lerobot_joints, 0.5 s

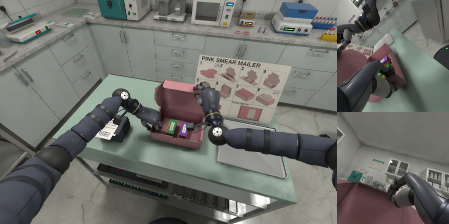R joints 58 43 -93 105 -52 -64 129, 624 -121 1081, 86 27 -43, 47 -12 87, 1, tips 16 42 124, 24 56 125, 7 59 127, -10 43 56, -22 42 51. L joints 45 22 -47 69 86 -79 -77, 535 72 913, 0 -11 -99, 22 97 -11, 4, tips 15 -36 124, 23 -55 125, 6 -55 125, -10 -42 56, -22 -42 51. Torso joints 808. Base. Head 0 49. Camera 122 0 1517, 66 0 -75, 0 -100 0
{"right_j1.pos": 57.6, "right_j2.pos": 43.4, "right_j3.pos": -93.3, "right_j4.pos": 104.9, "right_j5.pos": -51.6, "right_j6.pos": -64.5, "right_j7.pos": 128.9, "right_grip.pos": 1, "right_thumb_x.pos": 16.0, "right_thumb_y.pos": 42.1, "right_thumb_z.pos": 123.5, "right_index_x.pos": 23.5, "right_index_y.pos": 55.8, "right_index_z.pos": 125.3, "right_middle_x.pos": 7.2, "right_middle_y.pos": 59.5, "right_middle_z.pos": 127.4, "right_ring_x.pos": -10.0, "right_ring_y.pos": 43.4, "right_ring_z.pos": 55.6, "right_little_x.pos": -21.9, "right_little_y.pos": 41.9, "right_little_z.pos": 51.1, "left_j1.pos": 45.0, "left_j2.pos": 21.9, "left_j3.pos": -47.1, "left_j4.pos": 68.8, "left_j5.pos": 85.9, "left_j6.pos": -78.7, "left_j7.pos": -76.8, "left_grip.pos": 4, "left_thumb_x.pos": 14.6, "left_thumb_y.pos": -36.1, "left_thumb_z.pos": 123.8, "left_index_x.pos": 23.1, "left_index_y.pos": -54.9, "left_index_z.pos": 124.7, "left_middle_x.pos": 6.0, "left_middle_y.pos": -55.2, "left_middle_z.pos": 124.8, "left_ring_x.pos": -10.4, "left_ring_y.pos": -42.2, "left_ring_z.pos": 55.5, "left_little_x.pos": -21.6, "left_little_y.pos": -41.6, "left_little_z.pos": 50.7, "t1.pos": 808.0, "forward.pos": 0.0, "left.pos": 0.0, "turn_left.pos": 0.0, "pan.pos": 0.1, "tilt.pos": 48.9}

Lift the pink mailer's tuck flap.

{"right_j1.pos": 65.8, "right_j2.pos": 46.9, "right_j3.pos": -90.5, "right_j4.pos": 115.7, "right_j5.pos": -23.0, "right_j6.pos": -62.6, "right_j7.pos": 117.4, "right_grip.pos": 0, "right_thumb_x.pos": 18.0, "right_thumb_y.pos": 58.0, "right_thumb_z.pos": 116.6, "right_index_x.pos": 22.4, "right_index_y.pos": 49.9, "right_index_z.pos": 122.9, "right_middle_x.pos": 5.6, "right_middle_y.pos": 44.6, "right_middle_z.pos": 121.2, "right_ring_x.pos": -10.1, "right_ring_y.pos": 43.6, "right_ring_z.pos": 55.3, "right_little_x.pos": -21.5, "right_little_y.pos": 41.9, "right_little_z.pos": 51.3, "left_j1.pos": 44.9, "left_j2.pos": 20.8, "left_j3.pos": -47.6, "left_j4.pos": 65.7, "left_j5.pos": 85.8, "left_j6.pos": -78.7, "left_j7.pos": -78.3, "left_grip.pos": 0, "left_thumb_x.pos": 17.4, "left_thumb_y.pos": -55.5, "left_thumb_z.pos": 116.6, "left_index_x.pos": 21.6, "left_index_y.pos": -47.0, "left_index_z.pos": 121.7, "left_middle_x.pos": 5.5, "left_middle_y.pos": -45.7, "left_middle_z.pos": 120.7, "left_ring_x.pos": -10.6, "left_ring_y.pos": -42.1, "left_ring_z.pos": 55.7, "left_little_x.pos": -21.0, "left_little_y.pos": -41.2, "left_little_z.pos": 51.2, "t1.pos": 806.0, "forward.pos": 0.0, "left.pos": 0.0, "turn_left.pos": 0.0, "pan.pos": 0.2, "tilt.pos": 48.8}
